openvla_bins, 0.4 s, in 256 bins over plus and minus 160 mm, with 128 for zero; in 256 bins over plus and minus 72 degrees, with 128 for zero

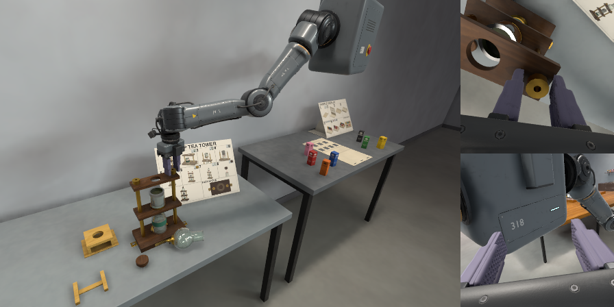R 398 -559 1245, 10 34 -94, -99 -4 -12, 81. L -228 64 927, -6 90 42, 60 -31 74, 34. Base. Camera 757, 5 -90 -42

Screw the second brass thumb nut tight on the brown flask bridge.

128 128 128 128 128 128 220 129 128 128 131 84 107 93 128 128 128
